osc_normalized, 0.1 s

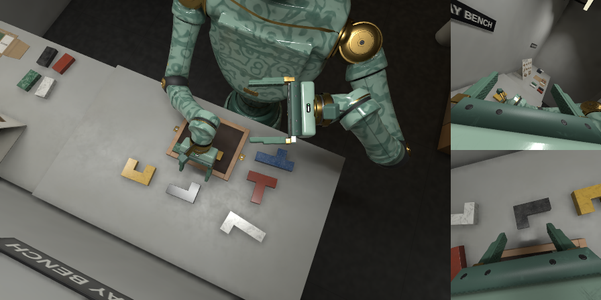R 511 -59 948, 52 0 -85, 3 -100 1, 83. L 398 69 1312, 40 -91 -7, -88 -40 24, 110. Base. Camera 649 105 1823, -28 -11 -96, -40 92 1

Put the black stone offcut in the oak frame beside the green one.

[0.026, 0.014, -0.057, 0.013, 0.007, 0.002, -0.50, 0.000, 0.000, 0.000, 0.000, 0.000, 0.000, -1.00, 0.000, 0.000, 0.000]
